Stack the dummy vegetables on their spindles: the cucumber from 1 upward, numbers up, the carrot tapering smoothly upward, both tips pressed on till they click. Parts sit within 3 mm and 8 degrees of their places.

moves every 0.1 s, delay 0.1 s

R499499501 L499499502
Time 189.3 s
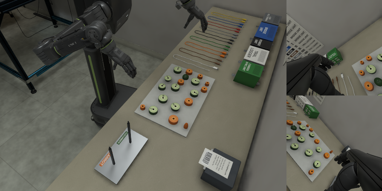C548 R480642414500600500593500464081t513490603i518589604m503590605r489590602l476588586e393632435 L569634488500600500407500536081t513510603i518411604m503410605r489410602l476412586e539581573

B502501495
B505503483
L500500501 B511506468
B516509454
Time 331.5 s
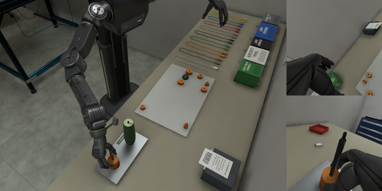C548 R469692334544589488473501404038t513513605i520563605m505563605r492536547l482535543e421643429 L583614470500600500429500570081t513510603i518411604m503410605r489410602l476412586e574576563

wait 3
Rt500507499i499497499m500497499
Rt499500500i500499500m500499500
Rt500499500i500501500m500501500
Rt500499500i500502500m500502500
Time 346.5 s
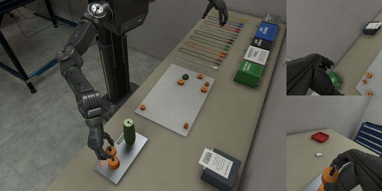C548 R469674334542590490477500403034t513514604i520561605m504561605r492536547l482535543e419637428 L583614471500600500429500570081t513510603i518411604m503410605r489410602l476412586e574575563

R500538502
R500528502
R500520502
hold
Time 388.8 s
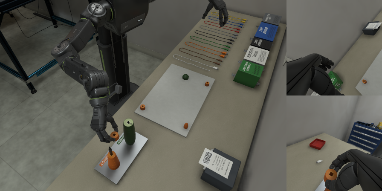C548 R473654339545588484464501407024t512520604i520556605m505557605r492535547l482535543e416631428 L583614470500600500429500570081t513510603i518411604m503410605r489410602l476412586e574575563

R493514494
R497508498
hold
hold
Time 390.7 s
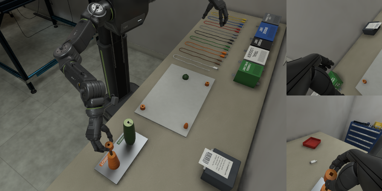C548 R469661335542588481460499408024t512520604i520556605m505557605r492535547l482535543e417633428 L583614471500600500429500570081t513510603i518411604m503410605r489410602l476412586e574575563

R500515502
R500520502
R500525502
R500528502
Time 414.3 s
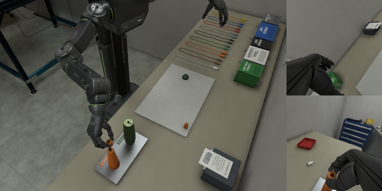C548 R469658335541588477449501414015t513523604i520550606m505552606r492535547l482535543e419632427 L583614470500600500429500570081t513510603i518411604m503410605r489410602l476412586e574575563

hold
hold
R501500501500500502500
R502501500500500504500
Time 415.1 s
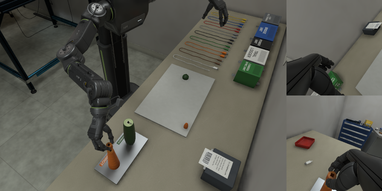C548 R470661334537590477449499414015t513523604i520550606m505552606r492535547l482535543e421633427 L583614470500600500429500570081t513510603i518411604m503410605r489410602l476412586e574575563

R500510502
R500511502
R500511502e501502500
R500509502e501499499
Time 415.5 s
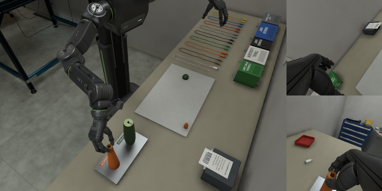C548 R469665334537590476449499414015t512523604i520550606m505552606r492535547l482535543e421634427 L583614470500600500429500570081t513510603i518411604m503410605r489410602l476412586e574575563

R500506502e501500500
hold
hold
hold
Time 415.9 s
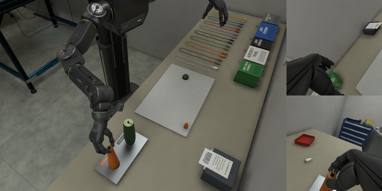C548 R469667334537590476449499414015t512523604i520550606m505552606r492535547l482535543e420634427 L583614470500600500429500570081t513510603i518411604m503410605r489410602l476412586e574575563

Rt501510498i499494498m500494498
Rt500503499i500498499m500498499
Rt500499500i500501500m500501500
R500499502t500499500i500501500m500501500
Rt500498500i500502500m500502500
Rt500498500i500502500m500502500
Rt500494500i500507500m500507500r500500501l500499501
Rt500490500i500514500m500511500r500498503l500500502
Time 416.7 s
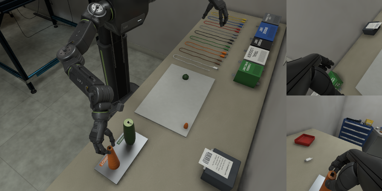C548 R470667334537590476449499414022t513520604i520553606m505555606r492535547l482535543e420634427 L583614471500600500429500570081t513510603i518411604m503410605r489410602l476412586e574575563

Rt500485500i500518499m500515499r500499505l500498504
Rt500487500i500515499m501513499r500499503l500499503
Rt500493500r500500502
Rt500499500r500500502l500500501
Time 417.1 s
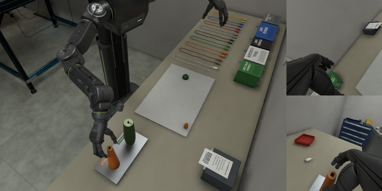C548 R469667334537590476449499414054t512505604i520572605m505572605r492534551l482533547e420634427 L583614471500600500429500570081t513510603i518411604m503410605r489410602l476412586e574575563

Rl500500501
Rr500500503l501499503
R500497501
R500490502
R500479502
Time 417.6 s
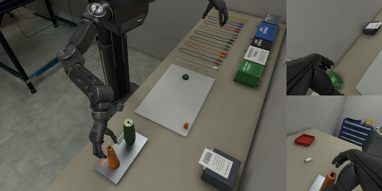C548 R469667334537590476449499414055t512506604i520573605m506574605r492534555l482532550e420634427 L583614471500600500429500570081t513510603i518411604m503410605r489410602l476412586e574575563

R501464503
R503454507500499500500
R514459522499494500500
R525470538498488500500
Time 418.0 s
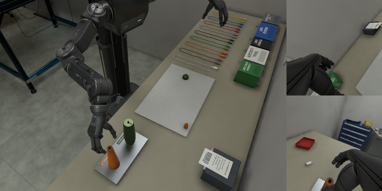C548 R470656335537590477450499414055t512506604i520573605m506574605r492534555l482532550e421632427 L583614470500600500429500570081t513510603i518411604m503410605r489410602l476412586e574575563

R533484550497483499500
R535492555496479498500
R534497554495477497500e473497509
R533499552495476496500
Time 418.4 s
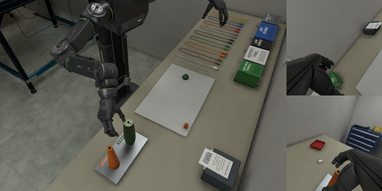C548 R480651350542589480465495406055t512506604i520573605m506574605r492534555l482532550e414631429 L583614471500600500429500570081t513510603i518411604m503410605r489410602l476412586e574575563

R531501549495475496500
R531502548495475496500
R530502546494475496500
R530502546494476497500
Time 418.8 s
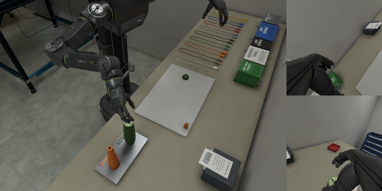C548 R491651365550586486491489401055t512506604i520573605m506574605r492534555l482532550e407630432 L583614471500600500429500570081t513510603i518411604m503410605r489410602l476412586e574576563

R530503546493476498500
R532504548493476500500
R532505549492476501500
R533506549492476503500
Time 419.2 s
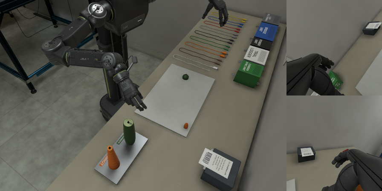C548 R501652379553584493516481403055t512506604i520573605m506574605r492534555l482532550e404630433 L583614471500600500429500570081t513510603i518411604m503410605r489410602l476412586e574576563

R534507550492476504500
R535509551493477506500
R535510551493477507500e518509493
R535511550493477508500e522509492
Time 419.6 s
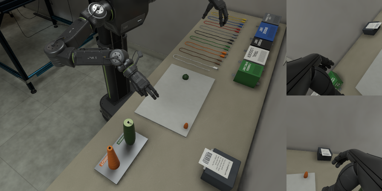C548 R512655394550587498541475412055t512506604i520573605m506574605r492534555l482532550e406632432 L583614471500600500429500570081t513510603i518411604m503410605r489410602l476412586e574576563

R535513550493477508500e527508491
R535513551493478508500e531510491
R535515551493478509500
R535515551493478510500
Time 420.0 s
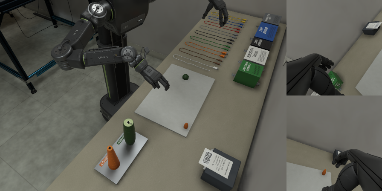C548 R523659410541591503563474427055t512506604i520573605m506574605r492534555l482532550e413635430 L583614471500600500429500570081t513510603i518411604m503410605r489410602l476412586e574575563

R536517551494478510500
R537517552494478511500
R537518553495479511500
R538518555496479511500
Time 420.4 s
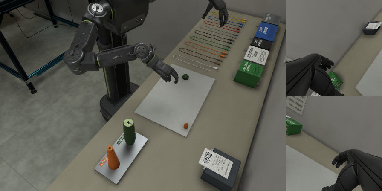C548 R534665426529595505582478447055t512506604i520573605m506574605r492534555l482532550e426639427 L583614471500600500429500570081t513510603i518411604m503410605r489410602l476412586e574575563

R539518556496478511500
R540519558496478511500e560506504
R541520559497478511500e562505508
R541521560497479510500e564505513
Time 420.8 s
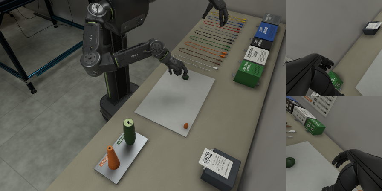C548 R547671443516599507594487468055t512506604i520573605m506574605r492534555l482532550e443642427 L583614471500600500429500570081t513510603i518411604m503410605r489410602l476412586e574575563

R541523559498480509500e562506517
R539526557498481507500
R533533548498483506500
R525540537498485504500
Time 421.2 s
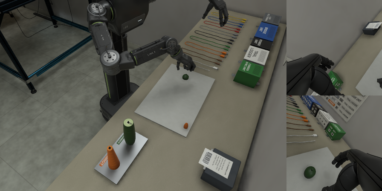C548 R560679461504600506599497490055t512506604i520573605m506574605r492534555l482532550e463644431 L583614471500600500429500570081t513510603i518411604m503410605r489410602l476412586e574575563

R515540524499489502500
R507534513
R502522505
R499512501
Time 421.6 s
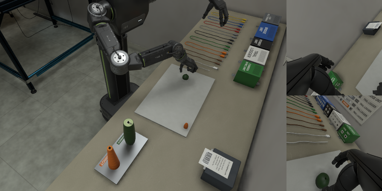C548 R565691469500600505600500502055t512506604i520573605m506574605r492534555l482532550e472649437 L583614471500600500429500570081t513510603i518411604m503410605r489410602l476412586e574575563

hold
hold
hold
hold
R499499501
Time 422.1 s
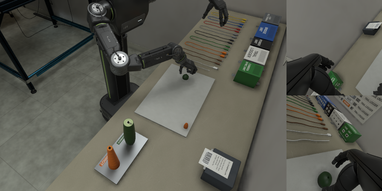C548 R565693469500600505600500502055t512506604i520573605m506574605r492534555l482532550e472650438 L583614471500600500429500570081t513510603i518411604m503410605r489410602l476412586e574575563

hold
R499499500
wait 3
R498510500t500503500i500496500m500497500
R498519501t500505500i500493500m500495500
R498522501t500505500
R499519501t500505500i500495500m500495500
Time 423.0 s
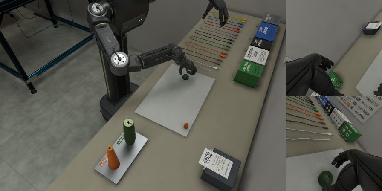C548 R565696469500600505600500502050t512508604i520570605m506571605r492534555l482532550e471652438 L583614471500600500429500570081t513510603i518411604m503410605r489410602l476412586e574575563

R499512500t500504500i500495500m500495500
Rt500504500i500495500m500495500
Rt500504500i500496500m500495500
Rt500504500i500496500m500496500
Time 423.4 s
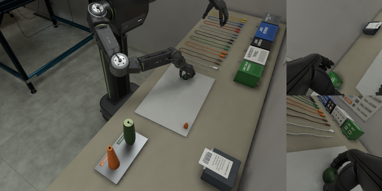C548 R565701469500600506600500502038t513513604i520563605m506565605r492534555l482532550e471654439 L583614471500600500429500570081t513510603i518411604m503410605r489410602l476412586e574575563

Rt500504500i500496500m500496500
Rt500499500i500499500m500496500
Rt500505499i499499500m500498500
Rt501517497i499494499m500494498r500500499l500501499
Rt502528492i498488497m499490496r500500497l500500498
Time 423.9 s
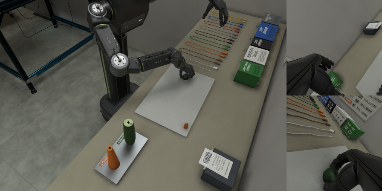C548 R565701469500600505600500502034t512514605i520561605m506561605r492534555l482532550e471654439 L583614471500600500429500570081t513510603i518411604m503410605r489410602l476412586e574575563

Rt503529490i498486496m499487495l501500498
Rt503529490i498484496m499485495l501500498
Rt503527491r500500498l501500498
Rt502527491r500500498l500500498
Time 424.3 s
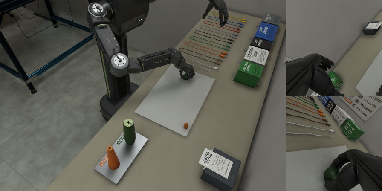C548 R565701469500600505600500502029t513519604i519560605m505561605r492534552l483533548e471654439 L583614471500600500429500570081t513510603i518411604m503410605r489410602l476412586e574575563

R499498501r500500498l500500498
R499493501
R499485501t502528490r499500498l500500498
R498472499e501484493
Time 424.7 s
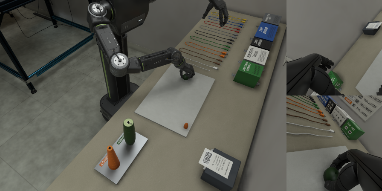C548 R565701469500600505600500502029t513518604i519559605m504560605r492534550l483533545e471654439 L583614471500600500429500570081t513510603i518411604m503410605r489410602l476412586e574575563

R496460496500501500500
R489450487499503500500r500501499l500501499
R481446477500506499500
R473448464500507498500
